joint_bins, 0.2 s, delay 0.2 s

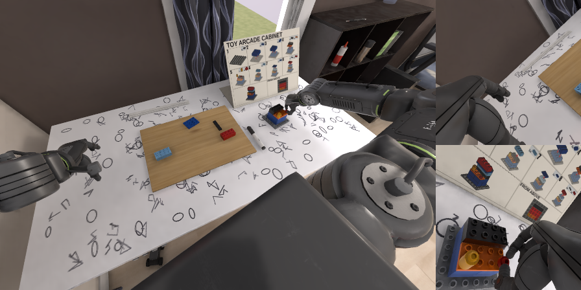R joints 95 97 -121 90 61 -34 46, 407 -618 770, -1 0 -100, 84 -54 -1, 4, tips 15 26 91, 15 49 91, 6 37 54, -9 35 48, -18 35 44. L joints 107 50 -116 133 40 -65 90, 478 121 904, 17 -3 -99, -97 17 -17, 81, tips 12 8 104, 20 -86 105, 5 -87 105, -9 -34 55, -18 -33 50. Torso joints 631. Base. Head -33 55. Camera 113 -41 1291, 48 -32 -82, -55 -84 0

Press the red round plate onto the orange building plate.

128 128 128 128 128 128 128 0 128 128 128 128 128 128 128 128 128 128 128 128 128 128 128 128 128 128 128 128 128 128 255 128 128 128 128 128 128 128 128 128 128 128 128 128 128 128 128 128 128 128 128 128
